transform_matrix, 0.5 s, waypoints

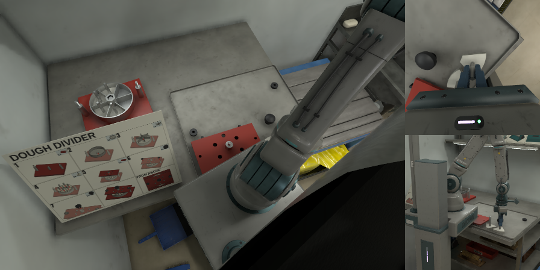R 149 -285 56, 0 0 -100, -88 -47 0, 11. Base. Camera 14 224 809, 36 -24 -90, -51 -86 2
matrix: 0.466 -0.885 0.000 0.149 -0.885 -0.466 0.004 -0.285 -0.004 -0.002 -1.000 0.056; gripper: 0.011
base: 0.000 0.000 0.000

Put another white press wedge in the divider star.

matrix: 0.486 -0.874 0.002 0.164 -0.874 -0.486 0.001 -0.275 0.000 -0.002 -1.000 0.120; gripper: 0.000
